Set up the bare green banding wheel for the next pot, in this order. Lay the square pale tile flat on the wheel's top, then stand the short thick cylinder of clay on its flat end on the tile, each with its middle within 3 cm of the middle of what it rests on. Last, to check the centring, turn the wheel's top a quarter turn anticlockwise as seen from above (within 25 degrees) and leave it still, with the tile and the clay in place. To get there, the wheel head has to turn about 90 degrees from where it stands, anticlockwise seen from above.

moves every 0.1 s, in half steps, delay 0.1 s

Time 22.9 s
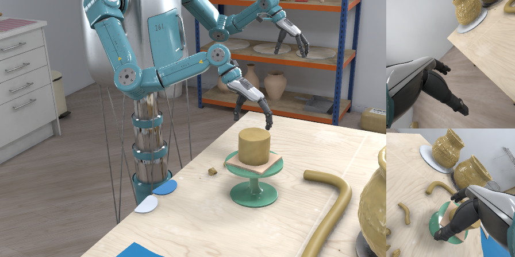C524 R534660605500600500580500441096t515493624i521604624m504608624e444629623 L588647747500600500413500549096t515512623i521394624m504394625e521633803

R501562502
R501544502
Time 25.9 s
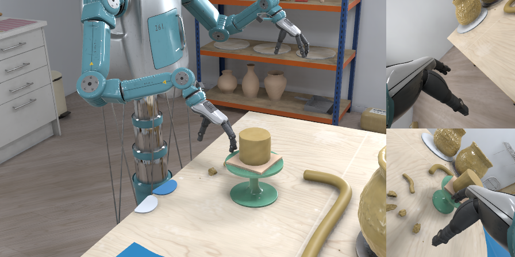C524 R507672602500600500580499441096t515485622i521608623m504608624e415633621 L588647747500600500413500549096t515512623i521394624m504394625e521633803

R448436537
R435446548
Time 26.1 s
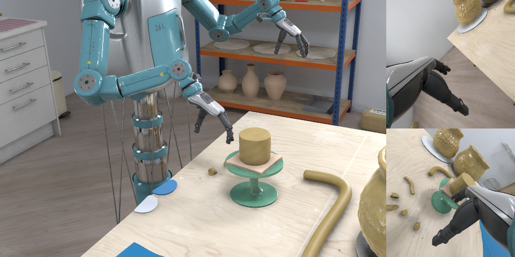C524 R504665604500600500580499441096t515485622i521608623m504608624e412631619 L588647747500600500413500549096t515512623i521394624m504394625e521633803

R430452552
R435456548
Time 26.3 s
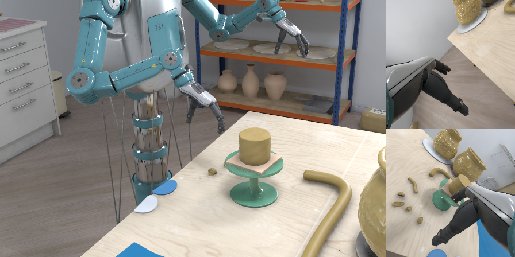C524 R497659609501600499580499441096t515485622i521608623m504609624e406629618 L588647747500600500413500549096t515512623i521394624m504394625e521633803

R450468536
R467480525
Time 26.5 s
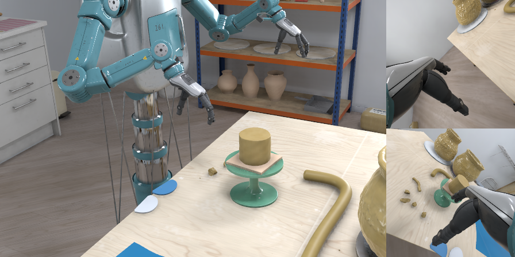C524 R490654615501600499580499441096t515485622i521608623m505609624e400627618 L588647747500600500413500549096t515512623i521394624m504394625e521633803

R483490513
hold
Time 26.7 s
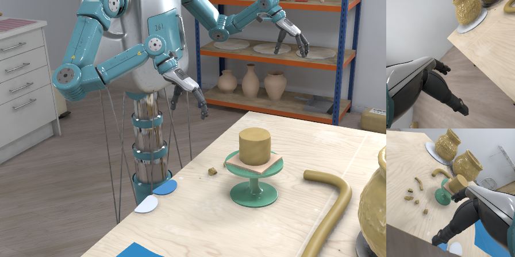C524 R486652617501600500580499441096t515485622i521608623m505609624e398626618 L588647747500600500413500549096t515512623i521394624m504394625e521633803

hold
hold
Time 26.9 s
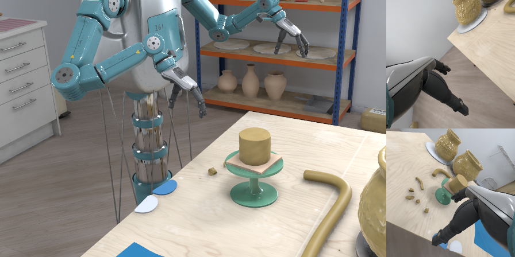C524 R485651618500600500580500441096t515485622i521608623m505609624e397625618 L588647747500600500413500549096t515512623i521394624m504394625e521633803

hold
hold
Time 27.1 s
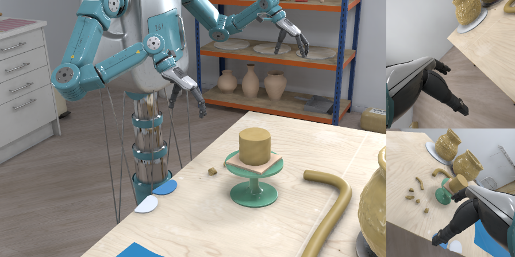C524 R485651618500600500580500441096t515485622i521608623m505609624e397625618 L588647747500600500413500549096t515512623i521394624m504394625e521633803

hold
hold
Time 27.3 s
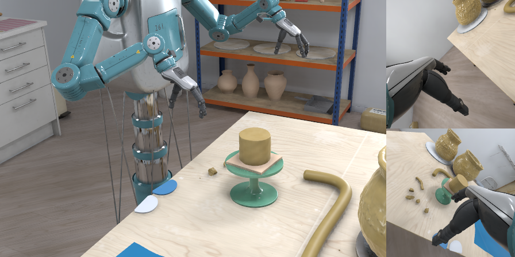C524 R485651618500600500580500441096t515485622i521608623m505609624e397625618 L588647747500600500413500549096t515512623i521394624m504394625e521633803

hold
hold
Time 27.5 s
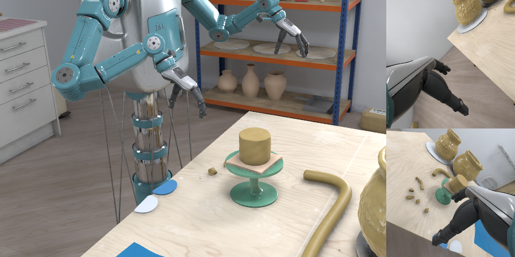C524 R485651618500600500580500441096t515485622i521608623m505609624e397625618 L588647747500600500413500549096t515512623i521394624m504394625e521633803

done
